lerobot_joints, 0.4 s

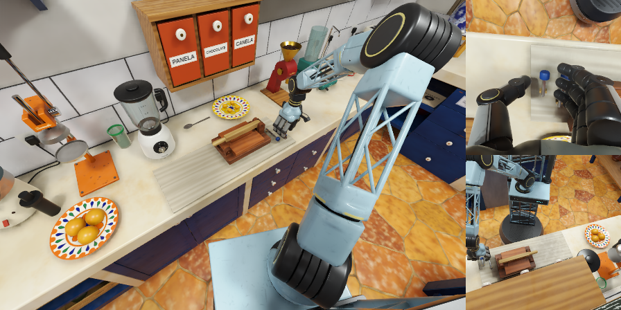R joints 42 42 29 99 -27 46 -115, 701 -250 63, 0 0 -100, -41 91 0, 48, tips 0 -36 176, 30 34 178, 0 35 178, -30 34 178. Torso joints 550. Camera 14 188 795, 61 -12 -78, -20 -98 0
{"j1.pos": 42.1, "j2.pos": 42.2, "j3.pos": 28.9, "j4.pos": 99.0, "j5.pos": -26.7, "j6.pos": 45.7, "j7.pos": -114.7, "grip.pos": 31, "thumb_x.pos": 0.0, "thumb_y.pos": -36.4, "thumb_z.pos": 175.8, "index_x.pos": 30.3, "index_y.pos": 34.4, "index_z.pos": 178.1, "middle_x.pos": 0.0, "middle_y.pos": 34.6, "middle_z.pos": 177.9, "ring_x.pos": -30.3, "ring_y.pos": 34.2, "ring_z.pos": 177.7, "t1.pos": 549.7}

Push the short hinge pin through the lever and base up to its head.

{"j1.pos": 41.8, "j2.pos": 43.6, "j3.pos": 28.5, "j4.pos": 99.3, "j5.pos": -27.9, "j6.pos": 44.2, "j7.pos": -115.5, "grip.pos": 19, "thumb_x.pos": 0.0, "thumb_y.pos": -25.7, "thumb_z.pos": 175.8, "index_x.pos": 30.3, "index_y.pos": 23.4, "index_z.pos": 178.1, "middle_x.pos": 0.0, "middle_y.pos": 24.1, "middle_z.pos": 177.9, "ring_x.pos": -30.3, "ring_y.pos": 23.8, "ring_z.pos": 177.7, "t1.pos": 549.7}
